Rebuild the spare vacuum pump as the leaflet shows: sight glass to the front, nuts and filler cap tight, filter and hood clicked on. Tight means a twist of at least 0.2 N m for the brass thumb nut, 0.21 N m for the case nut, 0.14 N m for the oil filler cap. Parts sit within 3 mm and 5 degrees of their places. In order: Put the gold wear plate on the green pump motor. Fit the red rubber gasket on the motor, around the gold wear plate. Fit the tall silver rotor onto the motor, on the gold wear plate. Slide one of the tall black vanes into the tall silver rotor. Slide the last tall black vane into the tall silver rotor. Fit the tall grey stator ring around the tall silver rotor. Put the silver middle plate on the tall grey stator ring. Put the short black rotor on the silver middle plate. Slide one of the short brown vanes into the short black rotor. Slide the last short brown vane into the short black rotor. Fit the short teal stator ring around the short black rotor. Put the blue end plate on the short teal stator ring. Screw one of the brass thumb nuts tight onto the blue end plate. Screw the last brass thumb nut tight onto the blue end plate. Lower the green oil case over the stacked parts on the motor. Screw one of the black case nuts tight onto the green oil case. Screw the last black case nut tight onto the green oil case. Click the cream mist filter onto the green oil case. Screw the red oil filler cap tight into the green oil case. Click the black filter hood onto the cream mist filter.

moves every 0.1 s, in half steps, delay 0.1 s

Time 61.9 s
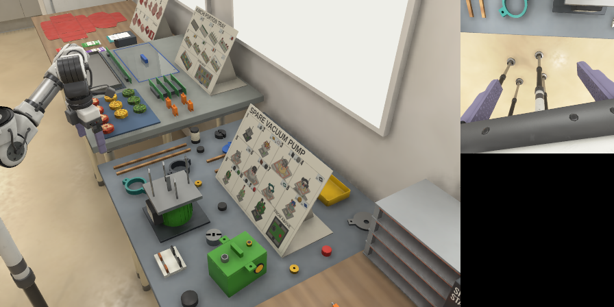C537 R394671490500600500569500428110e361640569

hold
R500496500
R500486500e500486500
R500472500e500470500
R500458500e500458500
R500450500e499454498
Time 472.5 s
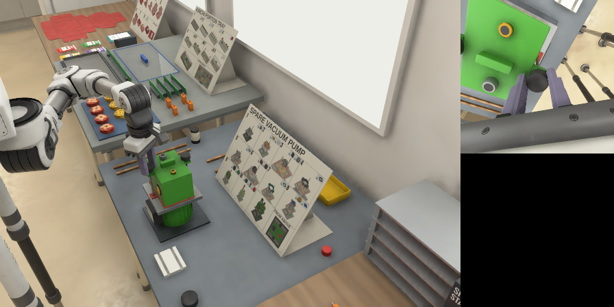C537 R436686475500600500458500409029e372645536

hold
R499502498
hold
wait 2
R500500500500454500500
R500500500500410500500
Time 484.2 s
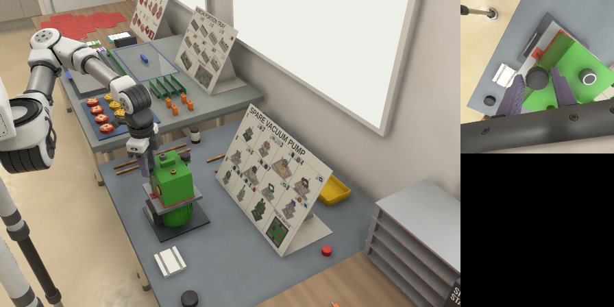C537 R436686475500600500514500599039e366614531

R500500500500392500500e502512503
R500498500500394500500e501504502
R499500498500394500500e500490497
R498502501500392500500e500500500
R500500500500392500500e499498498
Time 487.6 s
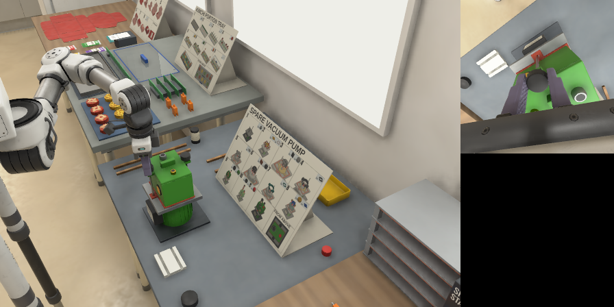C537 R435686475499600500493500600029e368630535

R508502497499602498500
R507502495499602498500
R507502495497602500500
R505502494497602500500
R505502494497600500500e506512501
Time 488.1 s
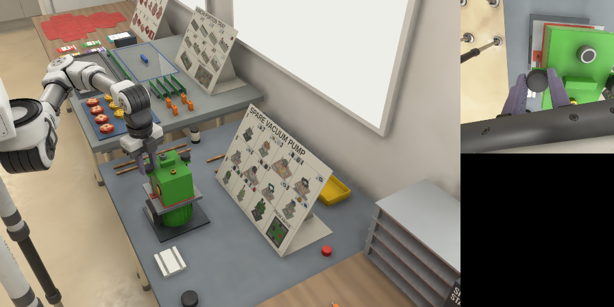C537 R435686475500600501576500564029e370637536

R505500494497602500500e502494499
R505500494497602500500
R503500493498602501500
R503500493498602501500e506502501
R503500493498602501500e500484500
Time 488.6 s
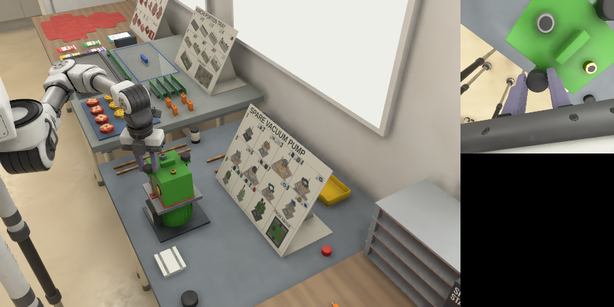C537 R436686475500600501597500477029e370640536

R501500494498602501500
R501500494498602501500
R501500494498602501500e503490500
R501500494500600500500e502480499
R501500494500600500500
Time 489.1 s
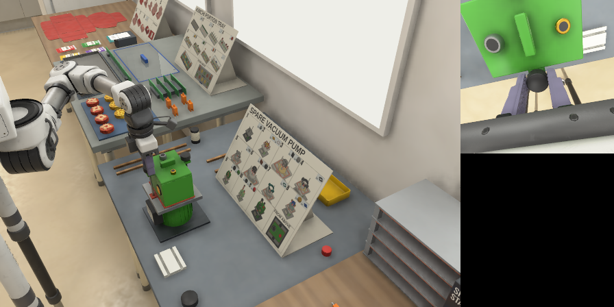C537 R436686475500600500539500408029e370639536

R499500496500602500500
R500500497500596500500
R500500497500560500500
R500500497500522500500
hold
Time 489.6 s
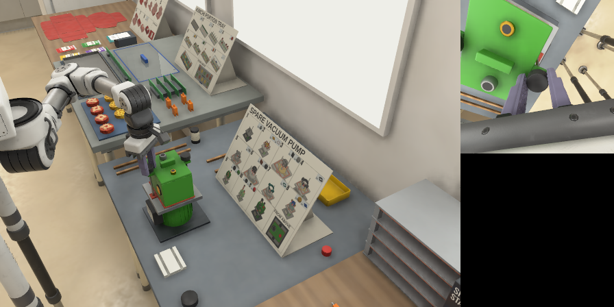C537 R436686475500600500460500408029e371643536

hold
R500500497500500500515
R500500497500500500510
hold
hold
hold
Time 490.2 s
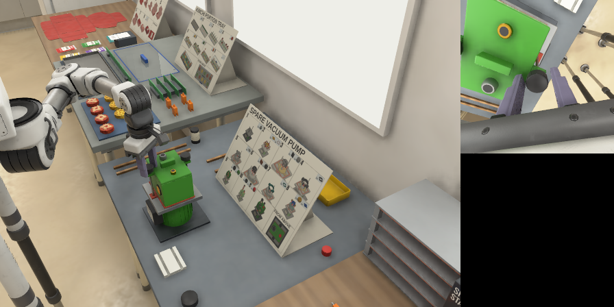C537 R436686474500600500458500409043e371643536

hold
hold
hold
R500500503500456500500
R500500503500412500500
R500500500500394500500
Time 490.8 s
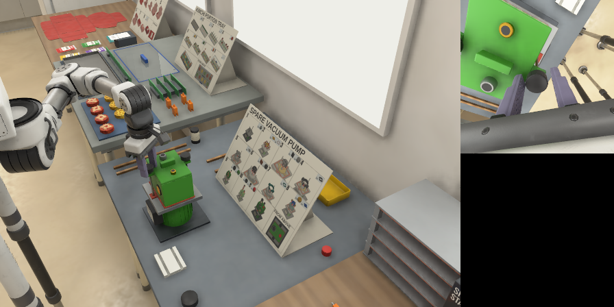C537 R436686475500600500470500405039e371642536

R499500498500392500500
R500500500500394500500
R500500500498394501500
R500498500497392500500
R500498500500392500500
